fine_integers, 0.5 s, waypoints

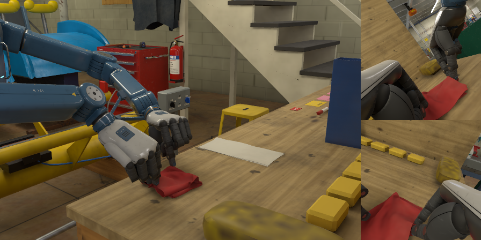R 704 -425 900, 27 23 -94, 70 -71 3, 0, tips 22 55 178, 24 74 179, 9 64 89, -14 61 79, -31 60 72. L 771 -307 903, 23 -54 -81, -32 74 -59, 0, tips 30 -63 114, 24 -68 177, 9 -62 106, -14 -57 94, -32 -55 85. Camera 681 -1382 1345, 10 96 -28, 99 -11 -1
70400,-42464,90021,-27635,-11391,-5123,0,2239,5470,17774,2364,7438,17866,916,6431,8900,-1424,6117,7946,-3121,5981,7215,77142,-30672,90284,-5847,28197,-9237,0,2956,-6259,11386,2432,-6841,17700,882,-6162,10564,-1447,-5705,9386,-3151,-5467,8489

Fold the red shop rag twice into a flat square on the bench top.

70846,-41958,92059,-27642,-11396,-5107,0,2236,6795,17378,2565,6197,17438,917,6443,8904,-1443,6158,7912,-3064,5979,7221,77135,-30661,90285,-5856,28210,-9246,0,2957,-6269,11359,2418,-6823,17714,881,-6161,10556,-1450,-5705,9377,-3143,-5468,8480
